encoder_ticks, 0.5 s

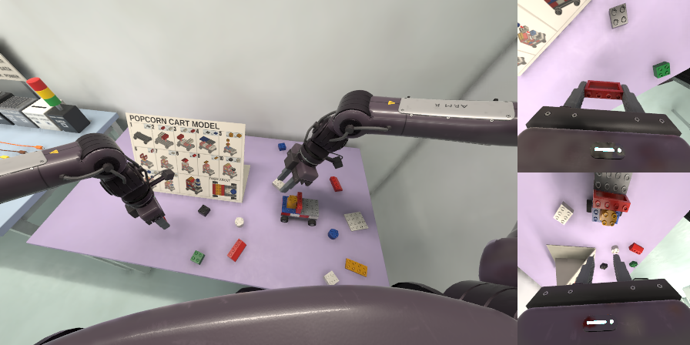R joints 107 54 -117 113 -51 18 63, 447 -122 172, -1 45 -89, -100 2 2, 35. L joints 98 61 -115 114 -72 -4 -95, 412 271 99, 0 0 -100, -84 -55 0, 63. Torso joints 719. Base. Camera 129 -9 661, 60 -7 -80, -12 -99 0
3263,2657,717,3333,1472,2253,2770,35,3159,2737,744,3340,1228,2005,964,63,719,0,0,2048

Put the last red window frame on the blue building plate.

3256,2682,720,3324,1534,2304,2732,8,3204,2569,748,3343,1225,2059,1630,49,717,0,0,2048
